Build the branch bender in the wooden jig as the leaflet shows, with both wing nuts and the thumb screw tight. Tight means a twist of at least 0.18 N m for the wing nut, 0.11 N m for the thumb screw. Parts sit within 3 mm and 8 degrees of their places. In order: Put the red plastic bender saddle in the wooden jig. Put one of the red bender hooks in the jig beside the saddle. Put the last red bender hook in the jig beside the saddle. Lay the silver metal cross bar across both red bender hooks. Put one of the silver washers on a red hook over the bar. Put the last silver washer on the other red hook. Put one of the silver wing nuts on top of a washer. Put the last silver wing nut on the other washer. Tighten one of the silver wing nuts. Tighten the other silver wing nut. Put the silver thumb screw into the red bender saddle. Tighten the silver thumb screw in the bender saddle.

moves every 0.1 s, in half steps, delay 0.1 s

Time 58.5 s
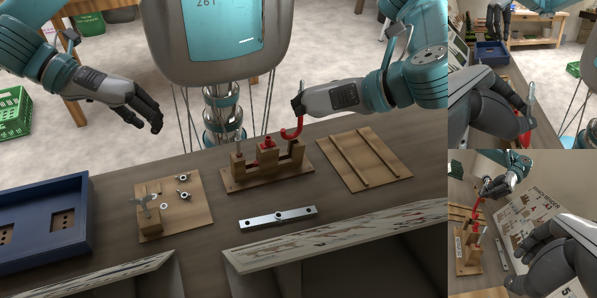C546 R463590354536593510586471457028t515525624i521568625m504568625e377573407 L535596369480571568596500527000t516461624i517443625m507455562e588563408

L500500500
hold
L500500500
L500504500499500504500
L501508498499502507500
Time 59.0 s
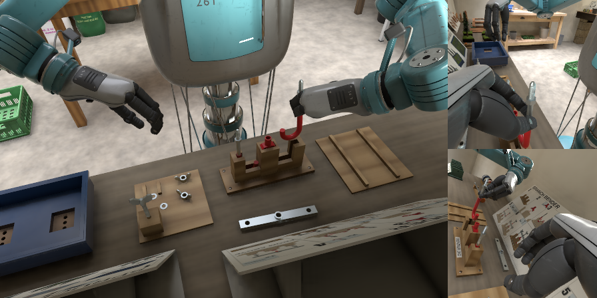C546 R463590354536593510586471457028t515525624i521568625m504568625e377573407 L534596369481571568596500527000t516461624i517443625m507455562e588563408

L503510500499502510500
L502510501498502509500
L500512500498502506500
L500512500
L500512500
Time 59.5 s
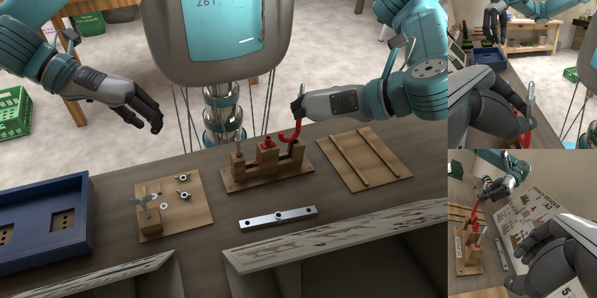C546 R463590354536593510586471457028t515525624i521568625m504568625e377573407 L535599369477571567596508525000t516461624i517443625m507455562e587565408

L500510500
L500510500
L500512500
L500512500
L500512500
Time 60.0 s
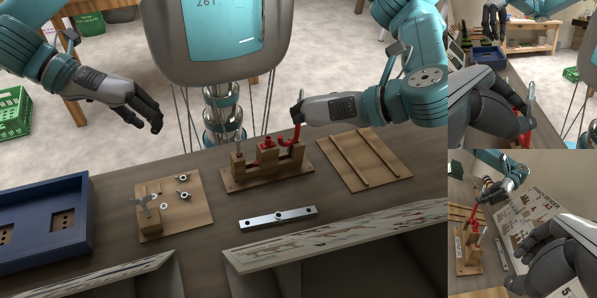C546 R463590354536593510586471457028t515525624i521568625m504568625e377573407 L535602369477571567597507525000t516461624i517443625m507455562e586567409

L500510500
L500510500
L500512500t500492498i501510496
L500512500
L500510500
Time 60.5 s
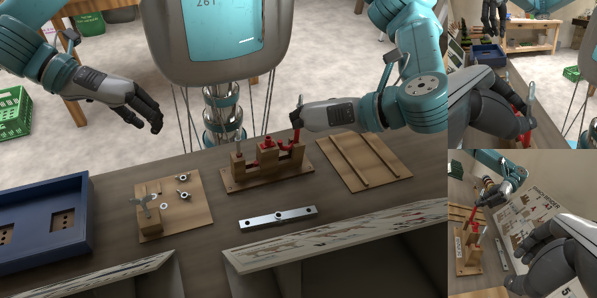C546 R463590354536593510586471457028t515525624i521568625m504568625e377573407 L535605369477571567596507525000t516462624i516444625m507455562e585568409

L500510500
L500512500t501490497
L500512500
L500512500
L500512500
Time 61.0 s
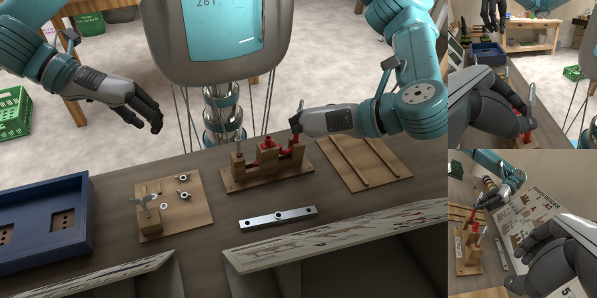C546 R463590354536593510586471457028t515525624i521568625m504568625e377573407 L535608369477571567597507525000t516462625i516444625m507455562e584569409

L500512500
L500512500
L500512500
L499510502
L499510502
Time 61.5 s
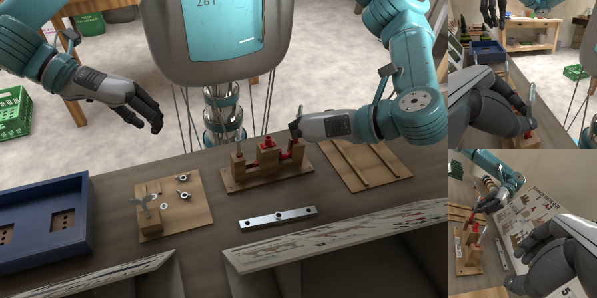C546 R463590354536593510586471457028t515525624i521568625m504568625e377573407 L535611369477571567597507525000t516462625i516444625m507455562e583570408

L500512500
L500512500
L500512500
L500512500
L500512500
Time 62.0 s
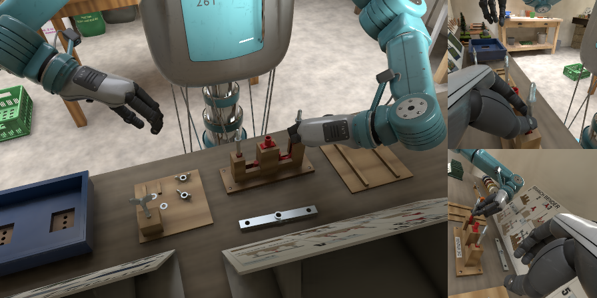C546 R463590354536593510586471457028t515525624i521568625m504568625e377573407 L535614369477571567597507525000t516462625i516443625m507455562e582571408

L500510500
L499510502
L499510502
L500510500
hold
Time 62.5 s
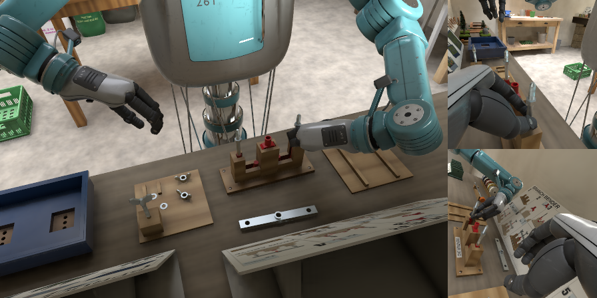C546 R463590354536593510586471457028t515525624i521568625m504568625e377573407 L535617369477571567597507525000t516461625i516443625m507455562e580572408

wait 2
Rt500497500i500503500m500503500 Lt500495499i501504499
Lt499500500i500501500
Ri500503500 Lt500501500i500499500
Lt500502500i500498500
Lt500502500
Lt500502500i499497500
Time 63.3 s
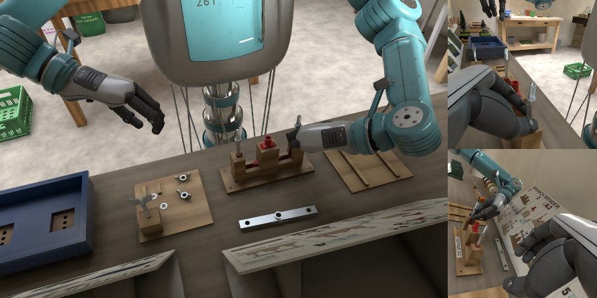C546 R463590354536593510586471457034t515523624i521571625m504571625e377573407 L535617369477571567597507525002t516465625i516441625m507455562e580572408

Lt500506500i499495500m500501504
Lt499505499i499496500
Lm500501508
Lm500500505
R511508496503506503500 L501498498t500502500i500498500m499500504
R528520490505518510500 L503494497t500502500m499500502
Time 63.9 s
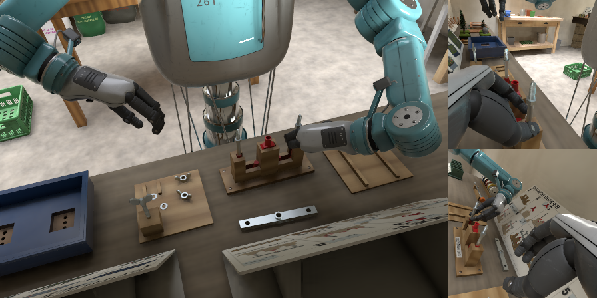C546 R463590354536593510586472457034t515523624i521571625m504571625e378573406 L535617369477571567597507525008t515470624i515437625m507456570e580572408

R551534481505530515500 L504488490m500500502
R575546472507538519500 L506478481m500500502
R591556466507542519500 L511466475498498499500m500500502
R598558464505542518500 L517458475496494499500m500500502e511468491
R589554469502538515500 L524456484491488495500e549476511
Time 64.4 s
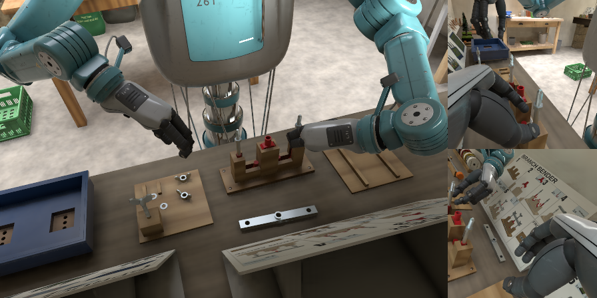C546 R483603347523597507569489429034t515523624i521571625m504571625e396583394 L537610364476572565596507527011t515471624i515435625m506456573e579567405

R572546475501530514500 L533462502484482491500m500500501
R561540479501524511500 L538468517480478490500
R561540479499524510500 L543468524478474489500
R566548476499528513500 L556462536472466489500
R575556472499532513500 L570460551470460489500
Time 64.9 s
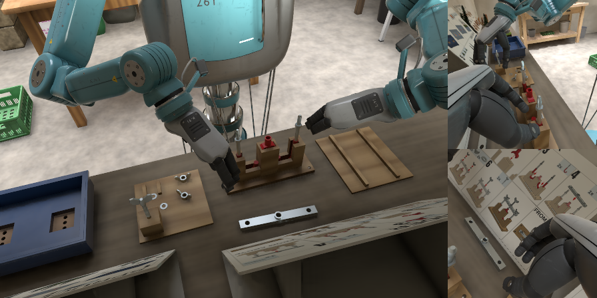C546 R500615340513599504550497413034t515523624i521571625m504571625e418590388 L548601367472585544589505546011t515471624i515435625m506456574e605564422

R579562474498538514500 L581458563467454492500
R578566475498540517500 L584460568466452497500e593452667
R560556481497534516500 L578464566466452499500e569442670
R540542487496526510500 L568470559469452502500
R519524493498516506500 L548476542475462504500
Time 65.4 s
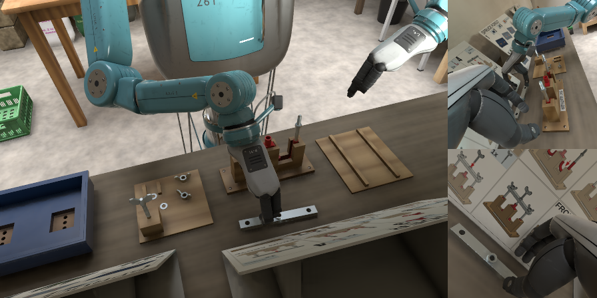C546 R516628334502600501524501403034t515523624i521571625m504571625e445592388 L567592381466594506565518574011t515471624i515435625m506456574e627552464

R505510497 L529484525482474505500
L513494509490486502500
R500502500
hold
hold
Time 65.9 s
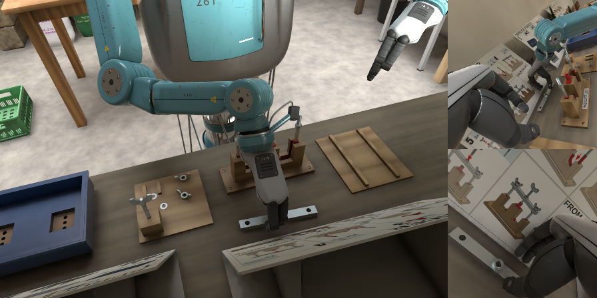C546 R518631334500600500519500402034t515523624i521571625m504571625e447592389 L572590385464593490551529581011t515471624i515435625m506456574e627546475

R500508500
R500516500
R500522500
R500526500
R500526500
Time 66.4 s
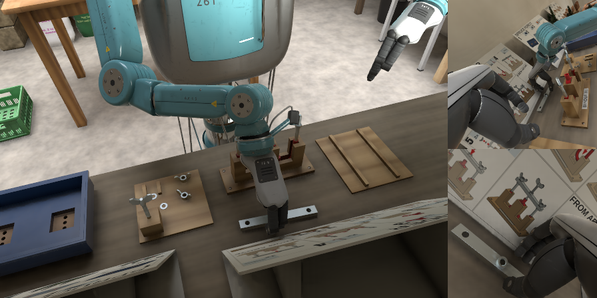C546 R517635334500600500519500402034t515523624i521571625m504571625e447593390 L572590385464593490551529581011t515471624i515435625m506456574e627546475

R500520500
R500512500
R500508500
hold
hold
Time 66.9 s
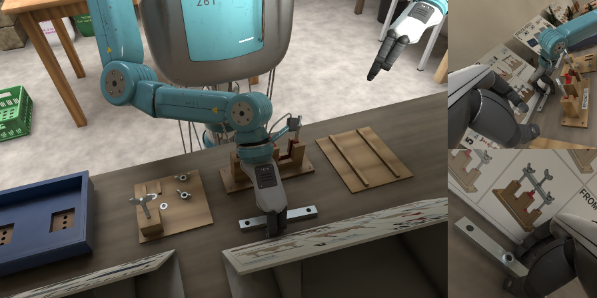C546 R518638334500600500519500402033t515523624i521571625m504570625e447594391 L572590385464593490551529581011t515471624i515435625m506456574e627546475

Rt500503500i500497500m500498500
Rt500506500i500495500m500496500
Ri500495500m500496500
Ri500494500m500496500
Rt500505500i500494500m500496500
Rt500505500i500494500m500496500
Rt500505500i500494500m500496500
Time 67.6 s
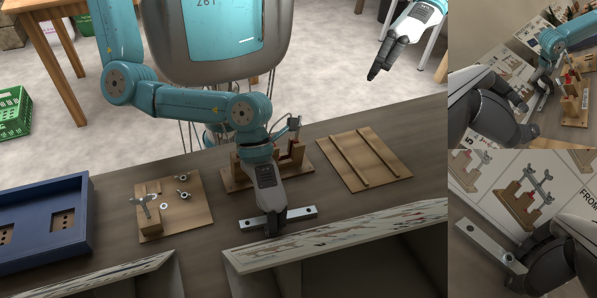C546 R518638334500600500519500402021t515527625i521563626m504564625e447594391 L572590385464593490551529581011t515471624i515435625m506456574e627546475

Rt500506500i500494500m500496501
Rt500507499i500499499m500496500
Rt500502499i500500499m500495500
Rt501508498i500493498m500498499
Rt502520494i499485496m500494497
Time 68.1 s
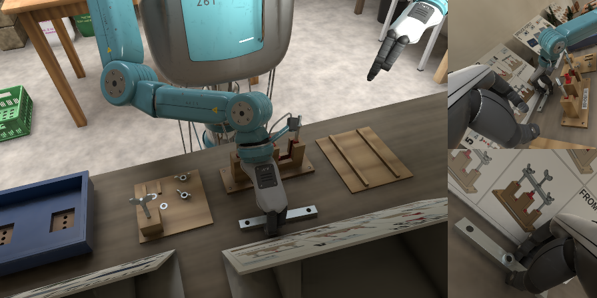C546 R518638333500600500519500402015t515530625i521560625m504560626e447594390 L572590385464593490551529581011t515471624i515435625m506456574e627546475

Rt504531488i499478492m500491495
Rt504534485i498478490m500490495
Rt504534485i497478490m500490495
Rm500489495
hold
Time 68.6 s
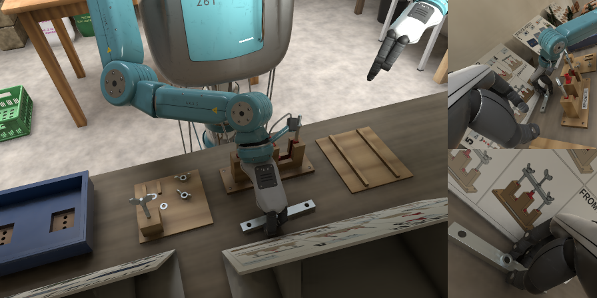C546 R518638334500600500519500402012t514532625i524557626m504560625e447594391 L572590385464593490551529581011t515471624i515435625m506456574e627546475

L500500500
hold
R496502499500500500500
R496498499
R497490500
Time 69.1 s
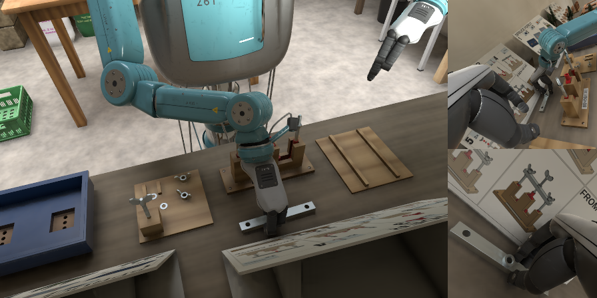C546 R518638334501600500519500402012t513532624i520558626m503560625e447594391 L572590385464593490551529581011t515471624i515435625m506456574e627546475

R500472503
R500452506
R500426521500498500500
R498404538500496500500e490486484
R497392555500496500500t507533485e492484482
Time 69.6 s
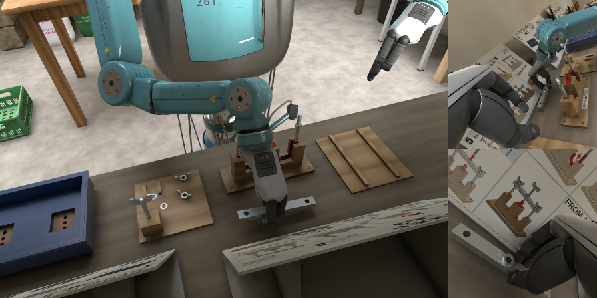C546 R517623338501600500521500402012t513532624i520558626m503560625e445592388 L572590385464593490551529581011t515471624i515435625m506456574e627546475

R494390567500496500500e494476476
R496394577500496500500e492456461
R496406584502494501500e488440450
R493434587503494500500e492446458
R494462580503494500500e495462472
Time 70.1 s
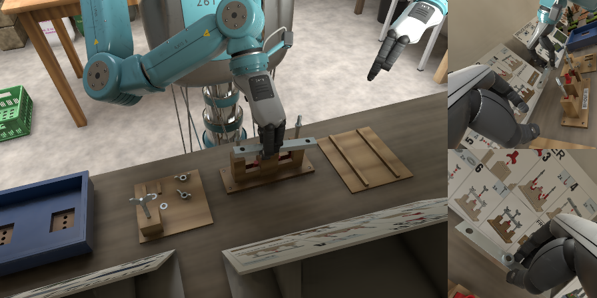C546 R516600356501600499525499403012t515532624i520559626m503559625e443582379 L572590385464593490551529581011t515471624i515435625m506456574e627546475

R496484550e499478486
R497494519
R500500503502500501500i500476489
R500500500
hold
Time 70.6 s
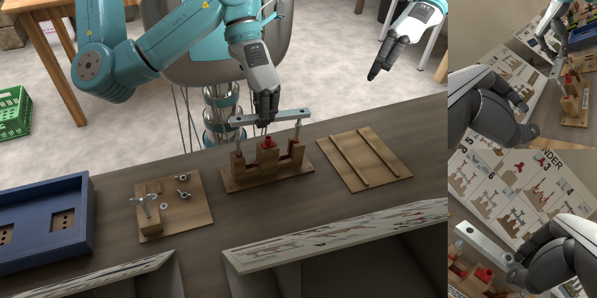C546 R515597365501600500527500404012t515532624i519559626m503559625e442579378 L572590385464593490551528581011t515471624i515435625m506456574e627546475

R497500500500498494500
R496504499501496490500
R494506500501494487500t503533486
R496508502499494486500
R497510500501496490500
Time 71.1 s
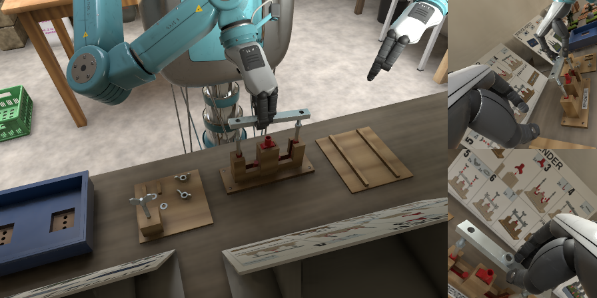C546 R515598365507600500530498405012t515532625i519559626m503559625e437582379 L572590385464593490551529581011t515471624i515435625m506456574e627546475

R497510500501498496500
R500510500
R500510500
R500510500
R500510500
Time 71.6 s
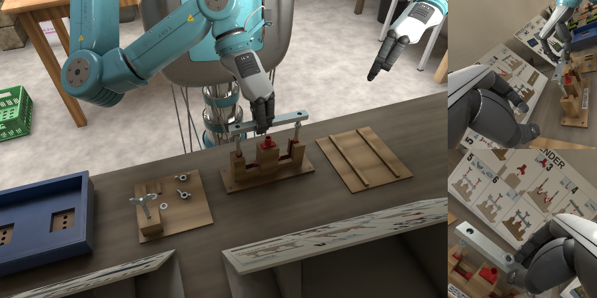C546 R514601365511599501531497405012t514532625i519559626m503559625e435583380 L572590385464593490551528581011t515471624i515435625m506456574e627546475

R500510500
R500510500
R500510500
R500510500
R500508500
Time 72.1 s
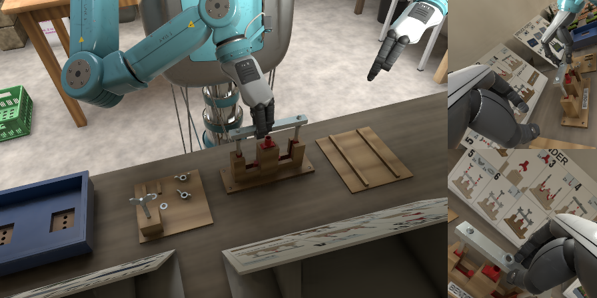C546 R515604365511599501531497405012t514532625i519559626m503559625e434585381 L572590385464593490551528581011t515471624i515435625m506456574e627546475

R500506500
R499504502
Rt503533485m501491496
hold
hold
